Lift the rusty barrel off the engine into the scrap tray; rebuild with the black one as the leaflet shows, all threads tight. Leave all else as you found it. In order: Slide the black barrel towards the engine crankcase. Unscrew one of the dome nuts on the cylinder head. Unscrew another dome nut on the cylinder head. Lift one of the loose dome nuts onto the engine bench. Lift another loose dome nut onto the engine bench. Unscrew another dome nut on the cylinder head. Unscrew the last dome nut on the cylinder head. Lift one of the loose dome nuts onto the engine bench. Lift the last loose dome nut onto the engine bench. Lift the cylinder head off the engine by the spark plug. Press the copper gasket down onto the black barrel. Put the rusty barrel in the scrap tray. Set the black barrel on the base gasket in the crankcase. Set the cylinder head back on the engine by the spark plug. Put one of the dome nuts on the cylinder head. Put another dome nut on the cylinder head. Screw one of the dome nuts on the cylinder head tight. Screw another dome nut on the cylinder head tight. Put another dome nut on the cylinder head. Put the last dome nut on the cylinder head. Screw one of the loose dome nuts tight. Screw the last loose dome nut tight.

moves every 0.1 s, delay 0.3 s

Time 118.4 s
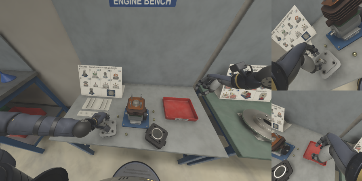C546 R586584330461592503508500600017t515524624i515569625m507544574r490540566l479539559e644553235 L455648315502600504488504401035t515479624i524428625m506428625r490460565l478461559e378566278 E505546

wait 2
Lt500501501i499498501
Lt500508502i499490503m500494501r500501505l501501501
Lt500520502i498479502m499483502r499500523l502503513
Lt500528499i498472499m498473501r497473550l499491538
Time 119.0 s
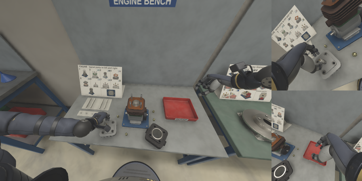C546 R586584330461592503508500600017t515524624i515569625m507544574r490540566l479539559e644553235 L455648316502600504488504401036t515479624i524428625m506428625r490460566l478461559e378566278 E505546

Lt500525497i498477497m498473499r497441549l493459547
Lm499482498r498440530l491435528
Lr500463507l492447506
Lr501484498l499475495
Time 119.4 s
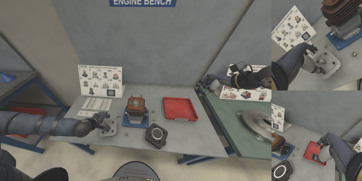C546 R586584330461592503508500600017t515524624i515569625m507544574r490540566l479539559e644553235 L455648316502600504488504401082t515501625i522402627m505407627r489450606l480461587e378566278 E505546

Lr500491499l501492497
Ri500501500 Lr500494499l502495498
Rt500494501i500507502m499500506r500500502
Rt499482502i500519502m498504524r500497515l501497508 Ll500498499
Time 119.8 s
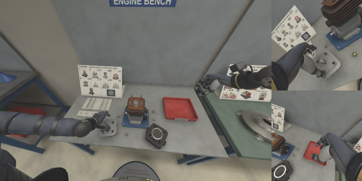C546 R586584330461592503508500600017t515524624i515569625m507544574r490540566l479539559e644553235 L455648316502600504488504401096t515512623i521396625m504394625r488398622l471400605e378566278 E505546

Rt500471501i502528500m497528545r498516544l500503531
Rt500470498i505527497m499552543r497553553l496530547
Ri504517497m501552527r498568537l492561535
Rm499536507r500546512l492557514
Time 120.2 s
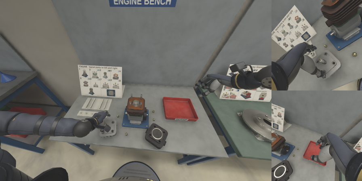C546 R586584330461592503508500600035t515513626i516583628m504544590r490537575l479537564e644553235 L455648316502600504488504401096t515512623i521396625m504394625r488393622l472397603e378566278 E505546

Rm499518499r500522498l496537495
Rr500508498l500514494
Rt500499500m500504499
Rr500502500
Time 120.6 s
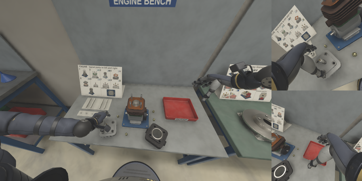C546 R586584330461592503508500600096t515489623i521606624m505601627r488600623l471595607e644553235 L455648316502600504488504401096t515512623i521396625m504394625r488393622l472396602e378566278 E505546

hold
Rl500501500
hold
hold
hold
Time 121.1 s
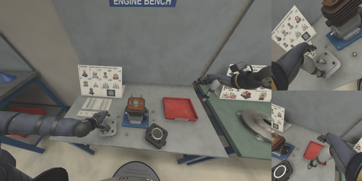C546 R586584330461592503508500600096t515488623i521606624m504607625r488607621l472604602e644553235 L455648316502600504488504401096t515512623i521396625m504394625r488393622l472396602e378566278 E505546

hold
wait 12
R488499504497500499500t500508501i500493501m500496500r500496500l500496502 L497492503500506504500t500491501i500504500m500504500r500504500l500503502
R475499509494499498500t500516501i500485501m500488500r500488500l500490505 L494485507499513509500t500483501i500512500m500512500r500512500l500509505
R464505514491499497500t500515501i500486501m500488500r500488500l500490505e491489546 L491486511497520514500t500484501m500512500
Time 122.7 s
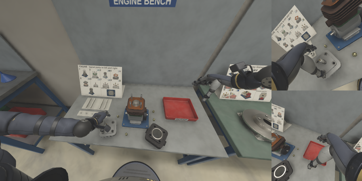C546 R586584330461592503508500600096t515488623i521606624m504607625r488607622l472603603e644553235 L455648316502600504488504401096t515512623i521396625m504394625r488393622l472396602e378566278 E505546

R457511517488499497500t500513500i500489500m500488500r500488500l500489503 L489490513497524518500t500487500i500507499m500512500r500511500l501509504
R455514518488499496500t500513500i500488500m500488500r500488500l500489502 L488491514497526520500t500487500i500509499m500512500r500511500l501509503e500489503
R455515517488499496500t500513500i500489500m500488500r500488500l500487501 L488490513497527520500t500486500i500513500m500512500r500511500l501510502e502488505
R455514516488499497500t500513500i500489500m500488500r500488500l500488500 L488490512497527520500t500486500i500512500m500512500r500511500l500512501e503490506
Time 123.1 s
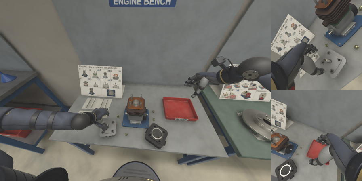C546 R574586334464593493507511599075t515503624i521591626m504595625r488595622l472593608e642550248 L451643319487599503465498406074t515496624i521408625m504405625r488404622l472404607e377561278 E505546

R455514516488499497500t500510500i500488500m500488500r500488500l500489500 L489490511498527520500t500489500i500512500m500512500r500512500l500512500e503493506
R454515516488498497500t500509500i500488500m500488500r500488500l500489500 L491490510497527519500t500491500i500512500m500512500r500512500l500511500e505492509
R454515516488498497500t500509500i500487500m500488500r500488500l500488500 L494490510497527519500t500492500i500512500m500512500r500512500l500512500
R455515516489499497500t500509500m500488500r500488500l500495500 L498490509498527520500t500492500i500512500m500512500r500512500l500512500
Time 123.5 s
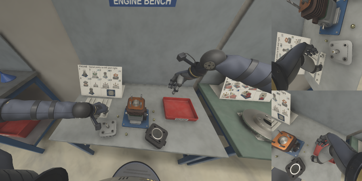C546 R555592341469591474507529595046t515518624i521577626m504581625r488580622l472576609e631546273 L445639325460591510434478428044t515480624i521421625m504420625r488418622l473418609e378556280 E505546

R456515516489499497500t500509500i500494500m500489500r500495500l500495500 L503489507497527520500t500501500i500501500m499500500r500508500l500507500e511494517
R456515516489499496500t500504500i500496500m500495500r500495500 L509488504496528516500t501495498i500503499m500501499r500507500l500506500e512494515
R455515517489499496500t500503500m500497500r500496500 L516487501495529513500t500497500i500504500m500505500e513489516
R454515516488499497500t500503499i500496499m500498499 L525485498494530511500t500497500i500504500m500505500r500503500e521483522
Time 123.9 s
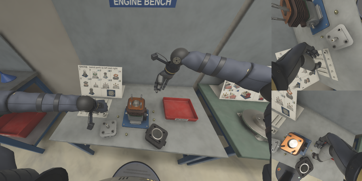C546 R535599347474586457506546588021t515529625i521563626m504565626r488565622l472565609e613546294 L442634330442577527421454460020t515470624i521436625m504435625r488433622l473433609e382552285 E505546

R456517515489499497500t500502500i500499500m500499500r500498500 L535485495493531510500t500499501i500503500m500504500
R463523513491499497500t500501500 L542484493493531510500t500499500
R472529508493500498500 L544483493493530510500t501495498i500503499m500502499
R485529503496500499500 L544483493493530510500t500499500i500501500m500501500
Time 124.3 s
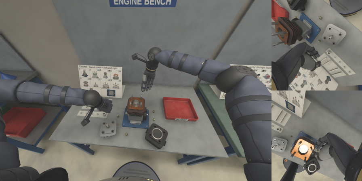C546 R515605354480578441507562578011t515533624i521559625m504560625r488561622l472563610e587549308 L452627331445568548423437501015t515468624i521439625m504438625r488439622l472437609e389547293 E505546

R496525499 L544482493493531510500t500496499i500502500m500501500
R500514499 L544482493493531510500t500496499
R501504499 L544483494493530510500t500503500i500499500m500499500e546482517
L543483494493530510500t500503501m500500501e546484514
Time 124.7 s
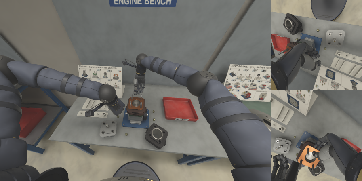C546 R504617356483572433508569572012t515534624i521560626m504561625r488561622l472563610e566557312 L471620328461567563444428541010t515465623i521440625m504439625r488439622l472437609e405539305 E505546

L542484495493530510500e544489511
L535494497494526508500m500501500e538497509
L526506499495519506500
L514518501498510503500
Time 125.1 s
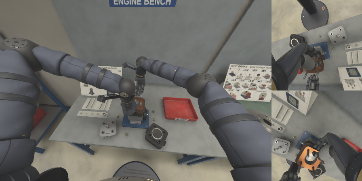C546 R504620356482572433509569572012t515534624i521560626m504561625r488561622l472563610e566559312 L491613326482570570481428567012t515466624i521440625m504439625r488439622l472437609e424531313 E505546

L505523502
L500515502500501500500
L499505501
hold
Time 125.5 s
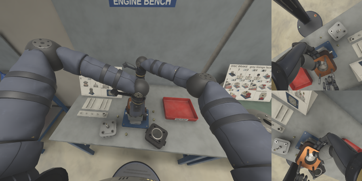C546 R504620356482573433509568572012t515534624i521560626m504561625r488561622l472563610e566559312 L501617326493572569503431573012t515467624i521440625m504440625r488439622l472437609e438533317 E505546

hold
R500508498 L501508501
R500515496 L501516504
R499512493e507502498 L501512508
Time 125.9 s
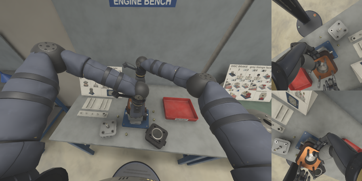C546 R504620356482573433509568572012t515534624i521560626m504561625r488561622l472563610e566559312 L502619327494573568504432573012t515467624i521440625m504440625r488439622l472437609e439535318 E505546

R499504491 L501503509
R500496493 L501496505
R500491496 L500491502e498493499
R500487498 L500487502e499489498
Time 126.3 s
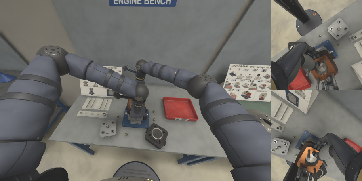C546 R504623354482573434508568573011t515534624i521560626m504560625r488561622l472563610e567560311 L502623329494573568504432573012t515467624i521440625m504440625r488439622l472437609e440538318 E505546

R500484499 L500484502
R500478499 L500478501
R500473500 L500473500
R500473499 L500473500
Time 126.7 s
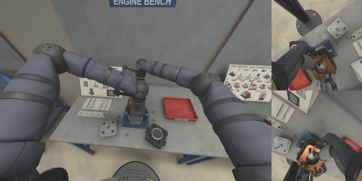C546 R504620352482573434509568572012t515534624i521560626m504561626r488561622l472563610e569558311 L502620330494573568504432573012t515467624i521439625m504439625r488439622l472437609e439536318 E505546

R500477499 L500477499
R500486500 L500487499
L500496500
hold
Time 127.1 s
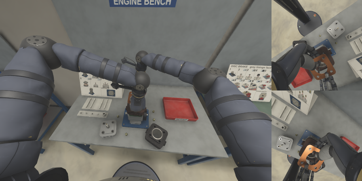C546 R504609352482573434509568573012t515534624i521560626m504561626r488561622l472563610e570553312 L502609330494573569504432573012t515467624i521439625m504440625r488439622l472437609e437531316 E505546

hold
hold
R507493492500503500500 L505493493500502500500
R515486485500506500500 L510486486500505500500
